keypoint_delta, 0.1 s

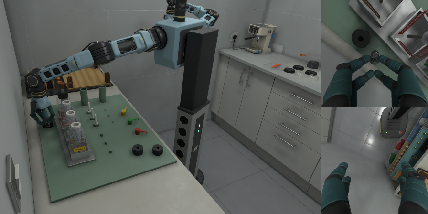R 86 388 1835, 0 100 0, -60 0 -80, 112, tips 19 -66 131, 19 66 131, -19 66 131, -19 -66 131. L -514 652 985, 0 100 0, 95 0 -31, 15, tips 18 16 130, 19 -16 131, -19 -7 128, -19 6 128. Base. Camera 736, 3 48 88, 100 -6 0

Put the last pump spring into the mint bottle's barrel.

R500500500501500500501500500 L518437490486499503515499498t500493498i500512496m500504499r500497499 B500500500
